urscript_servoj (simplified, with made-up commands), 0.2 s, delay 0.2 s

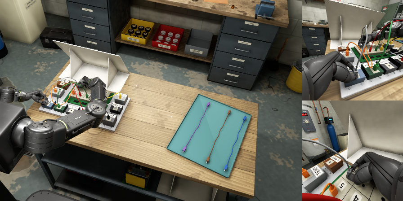R joints 58 18 -70 47 115 -37 -10, 643 -8 52, -22 69 -69, 94 34 3, 0, tips 14 30 104, 15 49 105, 6 38 53, -8 36 47, -19 36 42. L joints 49 60 -87 115 7 -20 115, 462 104 55, 2 -73 -69, -100 0 -3, 0, tips 12 -31 105, 13 -49 105, 6 -38 52, -8 -36 47, -18 -35 43. Torso joints 794. Base. Camera -340 -719 1214, 65 17 -74, 30 -95 5
right: servoj([1.0185, 0.3064, -1.2194, 0.8227, 2.0118, -0.6432, -0.1705])
right: rq_move(255)
right: set_thumb([0.014, 0.030, 0.104])
right: set_index([0.015, 0.049, 0.105])
right: set_middle([0.006, 0.038, 0.053])
right: set_ring([-0.008, 0.036, 0.047])
right: set_little([-0.019, 0.036, 0.042])
left: servoj([0.8517, 1.0464, -1.5131, 2.0078, 0.1306, -0.3453, 2.0117])
left: rq_move(255)
left: set_thumb([0.012, -0.031, 0.105])
left: set_index([0.013, -0.049, 0.105])
left: set_middle([0.006, -0.038, 0.052])
left: set_ring([-0.008, -0.036, 0.047])
left: set_little([-0.018, -0.035, 0.043])
set_torso([0.794])
set_base([0.000, 0.000, 0.0000])

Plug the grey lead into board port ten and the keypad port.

right: servoj([1.0059, 0.2941, -1.2112, 0.8014, 2.0153, -0.6444, -0.1930])
right: rq_move(254)
right: set_thumb([0.015, 0.051, 0.095])
right: set_index([0.017, 0.027, 0.095])
right: set_ring([-0.009, 0.036, 0.048])
right: set_little([-0.018, 0.035, 0.043])
left: servoj([0.8556, 1.0492, -1.5153, 2.0103, 0.1347, -0.3451, 2.0105])
left: set_thumb([0.018, -0.054, 0.095])
left: set_index([0.018, -0.026, 0.094])
left: set_ring([-0.009, -0.036, 0.047])
left: set_little([-0.017, -0.034, 0.044])
set_base([0.000, 0.000, -0.0001])
